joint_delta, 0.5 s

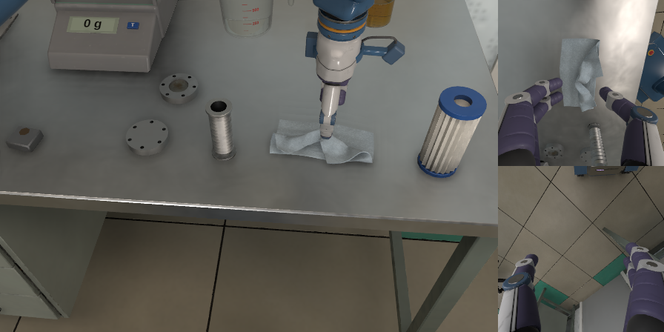R joints 117 0 66 0 -50 -90, 659 -225 92, 0 0 -100, 0 100 0, 126, tips 0 -75 146, 12 74 147, -12 74 147. L joints 116 9 67 -6 -47 34, 654 301 74, 1 1 -100, -79 -61 -2, 55, tips 0 37 145, 12 -35 147, -12 -35 147. Torso joints 783. Camera 252 -32 565, 38 52 -77, 78 -63 -4

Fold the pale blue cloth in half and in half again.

L495496502500507673501t500500500i500500500m500500500
